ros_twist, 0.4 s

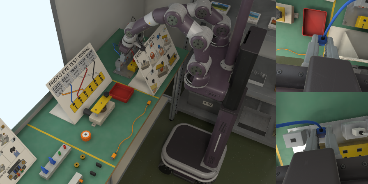R 637 -39 114, 38 1 -93, 1 -100 -1, 17. L 498 206 288, 25 -1 -97, -1 -100 1, 17. Base. Camera -186 1374 1456, 31 -61 -73, -89 -46 1

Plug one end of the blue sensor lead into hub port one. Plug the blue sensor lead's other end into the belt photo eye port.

right_twist: {linear: {x: -0.006, y: 0.007, z: -0.017}, angular: {x: 0.00, y: 0.00, z: 0.00}}
right_gripper: {position: 0.000}
left_twist: {linear: {x: 0.000, y: 0.000, z: 0.000}, angular: {x: 0.00, y: 0.00, z: 0.00}}
left_gripper: {position: 0.000}
cmd_vel: {linear: {x: 0.000, y: 0.001}, angular: {z: 0.001}}
